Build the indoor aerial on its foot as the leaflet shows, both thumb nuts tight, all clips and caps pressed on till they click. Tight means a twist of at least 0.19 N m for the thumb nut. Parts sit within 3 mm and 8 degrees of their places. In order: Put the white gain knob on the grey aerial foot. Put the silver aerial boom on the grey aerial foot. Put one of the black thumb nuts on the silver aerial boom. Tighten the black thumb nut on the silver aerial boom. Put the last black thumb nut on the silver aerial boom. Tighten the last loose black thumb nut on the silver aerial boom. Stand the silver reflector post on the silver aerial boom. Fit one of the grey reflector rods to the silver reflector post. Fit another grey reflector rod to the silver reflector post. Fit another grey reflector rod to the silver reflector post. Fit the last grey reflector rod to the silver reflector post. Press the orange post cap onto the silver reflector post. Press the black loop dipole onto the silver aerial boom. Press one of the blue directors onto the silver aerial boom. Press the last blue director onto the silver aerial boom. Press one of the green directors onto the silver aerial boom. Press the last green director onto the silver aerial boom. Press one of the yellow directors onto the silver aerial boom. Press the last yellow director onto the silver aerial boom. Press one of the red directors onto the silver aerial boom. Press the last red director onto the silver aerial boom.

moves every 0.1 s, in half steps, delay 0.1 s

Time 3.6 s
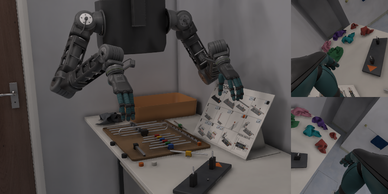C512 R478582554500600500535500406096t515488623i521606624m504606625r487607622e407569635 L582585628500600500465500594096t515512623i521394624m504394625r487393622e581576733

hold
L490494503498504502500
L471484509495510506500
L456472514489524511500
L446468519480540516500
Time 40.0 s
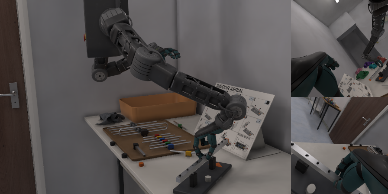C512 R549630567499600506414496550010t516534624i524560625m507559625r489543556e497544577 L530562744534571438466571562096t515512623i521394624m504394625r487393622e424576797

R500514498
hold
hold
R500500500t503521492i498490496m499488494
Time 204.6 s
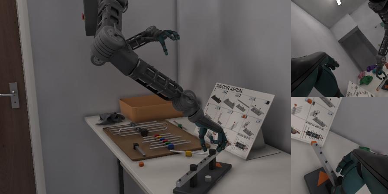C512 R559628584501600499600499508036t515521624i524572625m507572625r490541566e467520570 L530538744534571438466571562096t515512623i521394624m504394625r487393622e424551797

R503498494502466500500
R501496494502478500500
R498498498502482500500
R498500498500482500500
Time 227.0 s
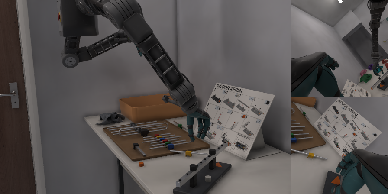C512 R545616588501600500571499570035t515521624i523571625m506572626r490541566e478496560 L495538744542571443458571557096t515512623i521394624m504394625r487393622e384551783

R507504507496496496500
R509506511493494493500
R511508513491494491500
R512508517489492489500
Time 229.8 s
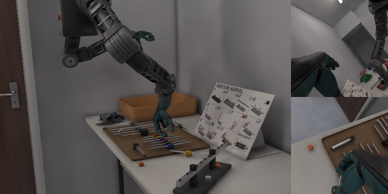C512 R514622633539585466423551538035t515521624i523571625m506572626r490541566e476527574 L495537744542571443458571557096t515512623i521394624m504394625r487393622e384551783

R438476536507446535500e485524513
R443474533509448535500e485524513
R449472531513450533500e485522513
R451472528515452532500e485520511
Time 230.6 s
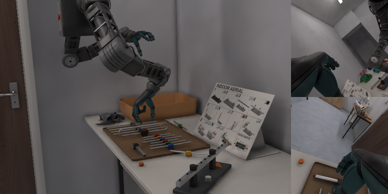C512 R493611645511599502402512484035t515521624i523571625m506572626r490541566e469535578 L495537744542571443458571557096t515512623i521394624m504394625r487393622e384551783

R471480513514472517500e489510505
R477482510513476515500e491508505
R481486508511482513500e493506505
R487490505507488509500e496506504
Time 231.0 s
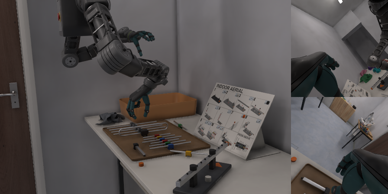C512 R487607648498599513406502467035t515521624i523571625m506572626r490541566e467537579 L495537744542571443458571557096t515512623i521394624m504394625r487393622e384551783

R494492503505492507500e498504502
R496496502
hold
hold
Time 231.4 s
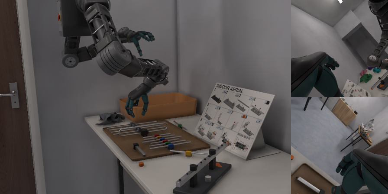C512 R486606648495599514407501464035t515521624i523571625m506572626r490541566e467537580 L495537744542571443458571557096t515512623i521394624m504394625r487393622e384551783

hold
R500518500t500505500i500495500m500494500
R500538500
R500564500
R500584500t500504499m500498499
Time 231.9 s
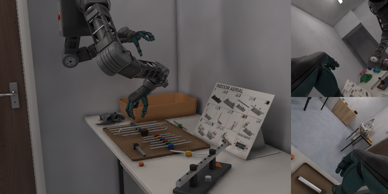C512 R486612648495599514407501464026t515526624i523567625m506567626r490541566e467539582 L495538744542571443458571557096t515512623i521394624m504394625r487393622e384551783

R500600500500500498500t501510498i500495499m500495498r500500498
R500604500t500501500i500499500m500499500r500499500
R500588498t500504499i500497499m500498499r500500499
R500564498t499495501i500503500m500503501r500500501
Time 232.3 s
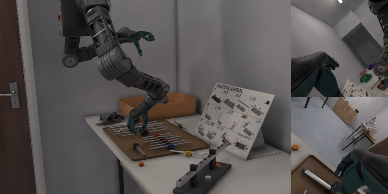C512 R486634648495599514407501464018t516531623i523564625m506564625r490540565e466545589 L495538744542571443458571557096t515512623i521394624m504394625r487393622e384551783

R500534498
hold
R500500500
hold
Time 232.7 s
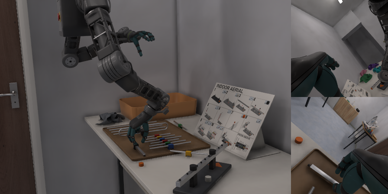C512 R486639648496599514407501464025t515527624i523567625m506566625r490540566e466546591 L495538744542571443458571557096t515512623i521394624m504394625r487393622e384551783

hold
hold
hold
R502498500
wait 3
R499514492
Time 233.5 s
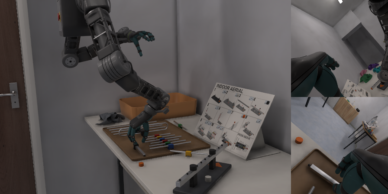C512 R486638648496599514407501464025t515527624i523567625m506566625r490540566e466546591 L495538744542571443458571557096t515512623i521394624m504394625r487393622e384551783

R497528486
R495540487
R497542494
R500528498
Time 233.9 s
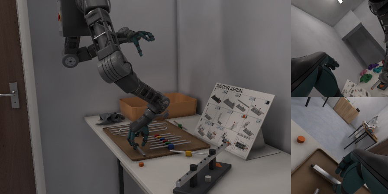C512 R486645646496599514407501464025t515527624i523567625m506566625r490540566e466548593 L495538744542571443458571557096t515512623i521394624m504394625r487393622e384551783

R500510500
R500502500
hold
Rt500504500i500497500m500495500
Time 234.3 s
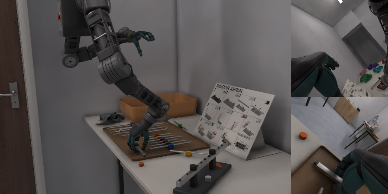C512 R486647646496599514407501464025t515527624i523567625m506566625r490540566e466548594 L495538744542571443458571557096t515512623i521394624m504394625r487393622e384551783

hold
Rt500504500i500497500m500495500
Rt500504500i500497500m500495500
Ri500497500m500495500
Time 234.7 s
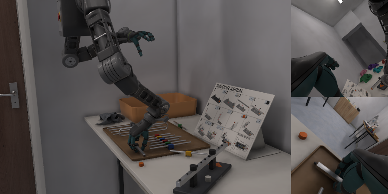C512 R486647646496599514407501464015t515532624i523563625m506560625r490540566e466548594 L495538744542571443458571557096t515512623i521394624m504394625r487393622e384551783

Rt500504500i500496500m500495500
Rt500502500m500499499
Rt500499500i500496500m500500499
R500496500i500496501
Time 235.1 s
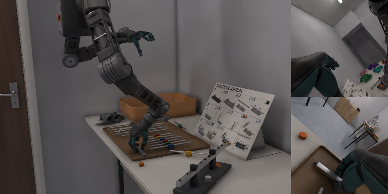C512 R486647646496599514407501464011t515533625i524559625m506558625r490540566e466548594 L495538744542571443458571557096t515512623i521394624m504394625r487393622e384551783

R500480500i500496500
R502460496498498498500i500494500
R506440476493496491500t500503500i500497500e492474457
R513430451488492483500t501512497i499496498m500496498r500500499
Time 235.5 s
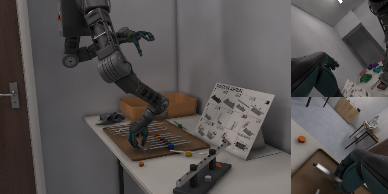C512 R487638643500599511407504463010t514531625i524555626m506558625r490540566e465545589 L495537745542571443458571557096t515512623i521394624m504394625r487393622e384551783

R520430419481488472500t503520493i498493496m500492496r500500497
R528436396473484463500t503524491i497490495m499490495
R529446384469484463500i497489495r500500497
R529454382469484463500t503521492i498488495m499490495r500500497
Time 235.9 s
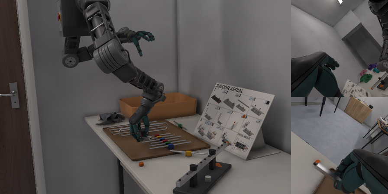C512 R493625620525597493415518451007t515535624i523555625m506557624r490540562e465532573 L495538744542571443458571557096t515512623i521394624m504394625r487393622e384551783

R531460380467484465500m500490496
R532466376465486465500r500501497
R534470377465486465500
R532474376465486467500r500501497
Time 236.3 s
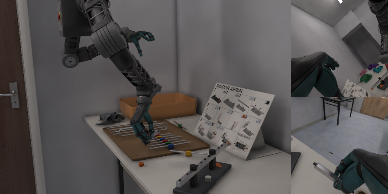C512 R500618597547585477425525438007t515534624i525555625m507557625r490541559e465517564 L495538744542571443458571557096t515512623i521394624m504394625r487393622e384551783

R534478375463488468500
R534480373461488468500
R534484373459488468500r500501498
R534488373459490468500
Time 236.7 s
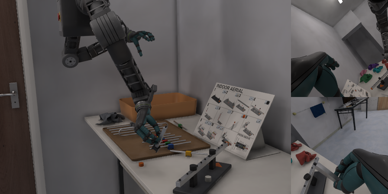C512 R508613569568562461437522425007t515534624i525555625m507557625r490542557e465510560 L495537744542571443458571557096t515512623i521394624m504394625r487393622e384551783

R534494371459492468500
R536498371457494468500
R534506375457496468500
R533514381457496468500
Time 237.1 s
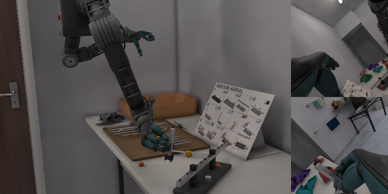C512 R516611542581531450445511417007t515534624i525555625m507557625r490543556e463517563 L495538744542571443458571557096t515512623i521394624m504394625r487393622e384551783

R527526402462498474500
R519536427472500481500
R510530461485500491500
hold
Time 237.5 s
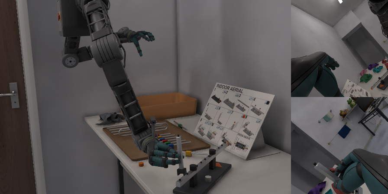C512 R521616526585508448447501415007t515534624i525555625m507557625r490543556e462532573 L495537745542571444458570557096t515512623i521394624m504394625r487393622e384551783

R498504498500502500500
hold
hold
hold
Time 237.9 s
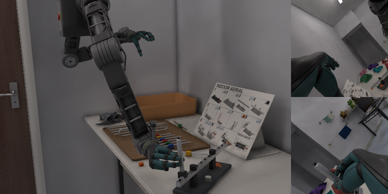C512 R521616525584508447447501415007t515534624i525555625m507557625r490543556e462533574 L495538744542571443458571557096t515512623i521394624m504394625r487393622e384551783

hold
R500504498504508500500
R498506496506516503500
R498508498504514502500
R498510500
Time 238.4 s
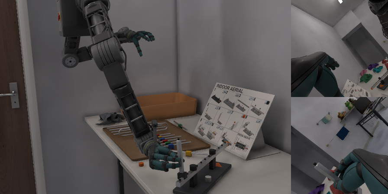C512 R520617524580510441441502419007t515534624i525555625m507557625r490543556e463534574 L495538744542571443458571557096t515512623i521394624m504394625r487393622e384551783

R500510500
R500510500
R500514502
R497518506
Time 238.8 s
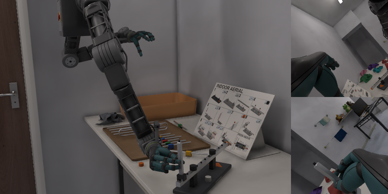C512 R520618523580509440440502420007t517535624i525556625m507557625r490543556e463535576 L495538744542571443458571557096t515512623i521394624m504394625r487393622e384551783

R497520508
R497522510
R497520510
hold
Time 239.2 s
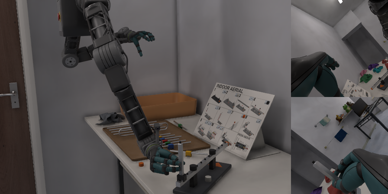C512 R521619523580509440440502420007t520535624i525557626m507557625r490543556e464537578 L495538744542571443458571557096t515512623i521394624m504394625r487393622e384551783

Rt496520492i496486495m499490495
hold
hold
R495506512t494520492m498490495
R495496512
